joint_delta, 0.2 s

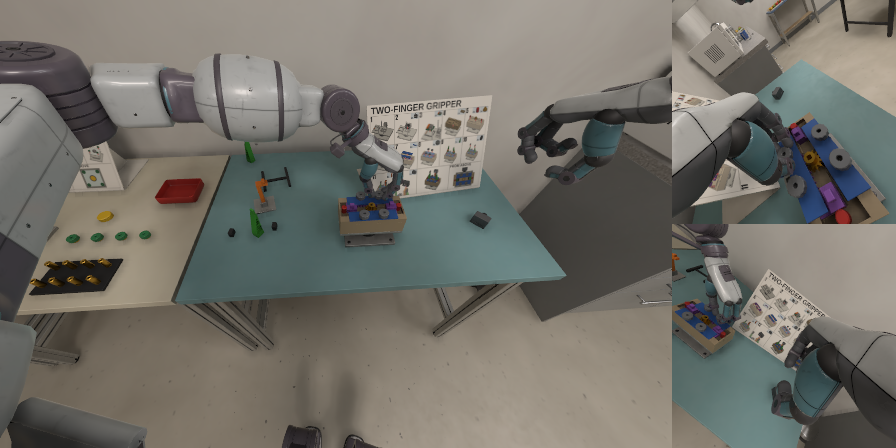R joints 122 77 -82 125 84 -67 25, 614 -297 300, 1 0 -100, 90 43 0, 13, tips 24 34 133, 26 82 135, 9 54 93. L joints 119 38 -102 103 103 -43 -22, 685 -17 130, 1 -2 -100, -18 98 -2, 16, tips 23 -39 153, 34 -75 154, 8 -76 154. Torso joints 458. Base. Head 11 51. Camera 202 15 561, 62 12 -77, 18 -98 0

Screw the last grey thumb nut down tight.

R500501500499501500499501t500500500i499501500m500500500 L449476569431611387259486t500479493i498508498m500510496 B500500500
